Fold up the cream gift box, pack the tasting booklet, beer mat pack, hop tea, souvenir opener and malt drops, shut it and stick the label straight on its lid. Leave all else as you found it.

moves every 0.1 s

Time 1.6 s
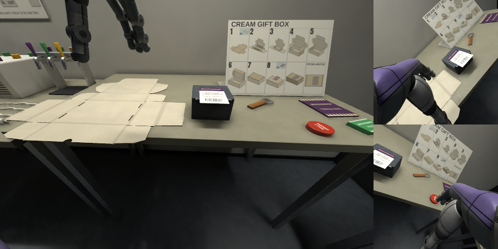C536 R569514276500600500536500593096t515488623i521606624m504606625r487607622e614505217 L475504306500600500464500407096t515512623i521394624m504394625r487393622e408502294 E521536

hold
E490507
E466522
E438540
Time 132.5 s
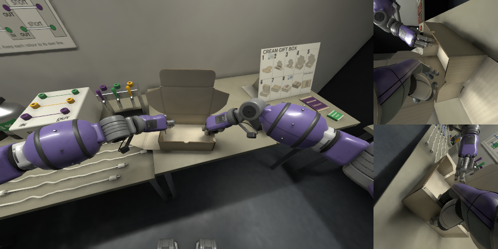C550 R531619338502596529400501502003t515541624i523559624m507559623r490544555e602562273 L470605345494562578400498494026t520437613i533397625m513396626r491466579e391558264 E500550

Ri497485494 L490483503494495499500t496520510i494498500m495499500r500504498
L495496503t496516508i492498500m494498500
Lt498510504i493498500m495498500
Li495498500
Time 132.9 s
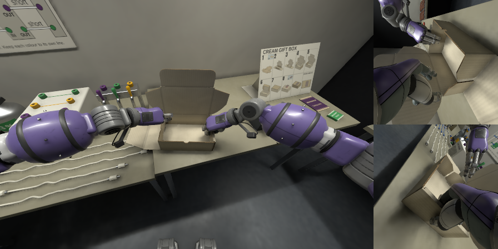C550 R531619338502596529400501502003t515541624i522559624m507559623r490544555e602562273 L468600345492566574401499490049t516458624i525395625m506394626r491470578e390554265 E500550

R500501501500500500500 L500501501m498499499
hold
Li499500500
Li499501501
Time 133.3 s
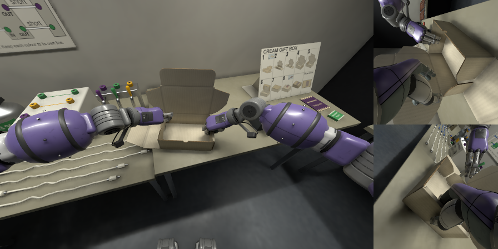C550 R531619338502596529400501502003t515542624i522560624m507560624r490543556e602562272 L468600345492566574401499490052t515461624i522395624m504393625r491470577e389554264 E500550

L500501500
L499502500i500499500
R501506499499500500500i499483493m498484492 L496504498497498500500
R501510498498501500500 L491505496495495500500
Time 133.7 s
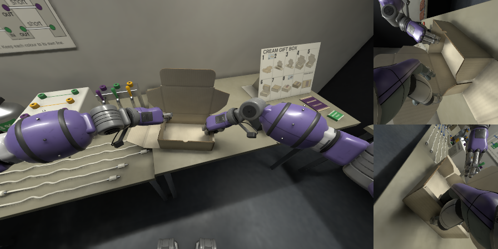C550 R531619338502596529400501502003t515542624i523560624m507560624r490543556e602562272 L467601345491568573401498489052t515461625i521394624m504393625r491470577e389554264 E500550

R501511498 L487502498492491498500
L484499500489489497500
L484497502488488496500
L484499502487487495500
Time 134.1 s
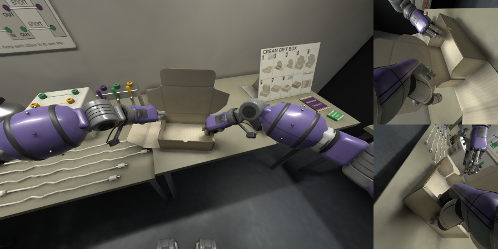C550 R530619339502596529400501503003t515542624i524560624m507560624r490544555e602563273 L460601344484578560404500474052t515461625i521394624m504393625r491470577e388552263 E500550

L485500502487488495500
L485500501488488494500
L484501500488489493500
L483503499488489492500
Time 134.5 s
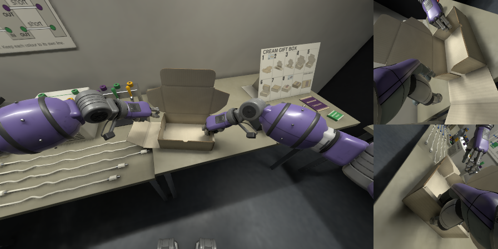C550 R530619339502596529400501503003t515542624i524560624m507560624r490544555e602563273 L453601343482589542410502457052t515461625i521394624m504393625r491470577e387549263 E500550

L482504498488490491500
L480504496489490490500
L476504493490491488500
L471505490490492487500
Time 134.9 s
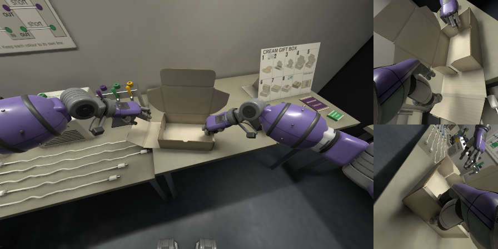C550 R530619339502596529400501503003t515542624i524560624m507560624r490544555e602563273 L444603340492597524418507443052t515461625i521394624m504393625r491470577e384547258 E500550

L465506486491493486500
L460506482492493485500
L457507479494494486500
L455510477495494486500
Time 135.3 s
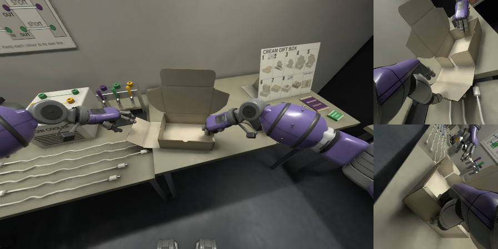C550 R531619339502596529400501503003t515542624i524560624m507560624r490544555e602563273 L428605332511599513427517434052t515461625i521394624m504393625r491470577e378542245 E500550

L459517479496493486500
L466524483497492487500
L480517491498495492500
L493507498499498497500
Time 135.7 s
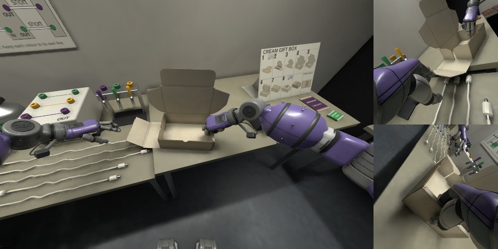C550 R531619339502596529400501503003t515542624i524560624m507560624r490544555e602563273 L414613324527596511437526426052t515461625i521394624m504393625r491470577e376541238 E500550

hold
hold
L501500501
hold
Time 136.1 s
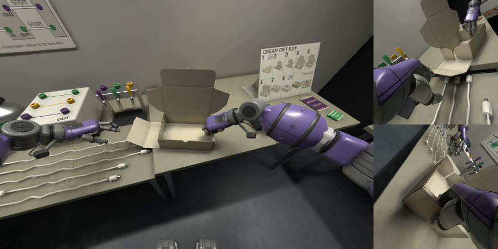C550 R531619339502596529400501503003t515542624i524560624m507560624r490544555e602563273 L414613324528596510438526426052t515461625i521394624m504393625r491470577e376541238 E500550

R502512498t504533482i497488495m499488494
Rt503526487i497491497m499491496
R502513498t502522490i498494498m499493497
Rt502519492i499495498m499495498
